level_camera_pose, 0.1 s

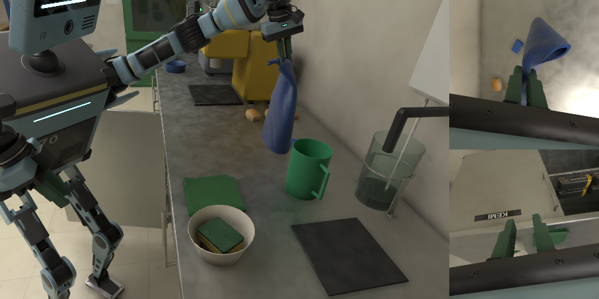R -309 437 488, 44 89 16, -33 0 94, 26. L 205 228 924, 31 95 5, -93 31 -19, 8. Camera 568, 4 52 85, 100 -8 0
R423609372544589516467500594026 L551557481531595505407531481008

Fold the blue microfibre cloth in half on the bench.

L551557481531595505407531481005
